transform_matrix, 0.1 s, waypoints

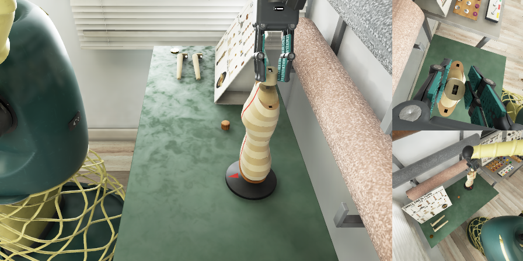R 704 -15 351, 11 -49 -87, -97 -23 0, 33. Base. Camera 678 -607 698, -16 73 -66, 98 22 1
matrix: 0.198 -0.974 0.109 0.704 -0.844 -0.226 -0.487 -0.015 0.499 0.005 -0.867 0.351; gripper: 0.033
base: 0.000 0.000 0.000

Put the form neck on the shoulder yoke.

matrix: 0.200 -0.973 0.112 0.703 -0.844 -0.229 -0.484 -0.015 0.497 0.002 -0.868 0.346; gripper: 0.019
